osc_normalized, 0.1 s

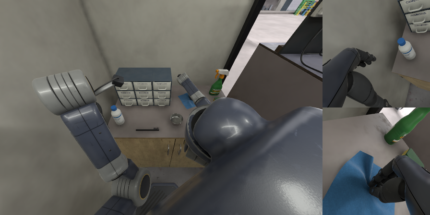R 366 -682 15, -2 1 -100, -43 -90 0, 0, tips 15 41 125, 21 51 126, 4 48 126, -13 48 121, -28 49 109. L 423 -61 281, 0 0 -100, -100 0 0, 96, tips 15 12 123, 21 -106 124, 4 -106 125, -13 -107 122, -28 -104 102. Head -45 48. Camera 88 -58 614, 47 -47 -75, -71 -71 0

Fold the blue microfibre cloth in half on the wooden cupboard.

[-0.005, -0.005, 0.002, 0.000, 0.000, 0.000, 0.99, -0.002, 0.007, 0.007, 0.000, 0.000, 0.000, 0.000, 0.000, 0.000, 0.000, 0.000, 0.000, 0.000, 0.000, 0.000, 0.000, 0.000, 0.000, 0.000, 0.000, 0.000, -1.00, 0.000, 0.000, 0.000, 0.000, 0.000, 0.000, 0.000, 0.000, 0.000, 0.000, 0.000, 0.000, 0.000, 0.000, 0.000, 0.000, 0.000]
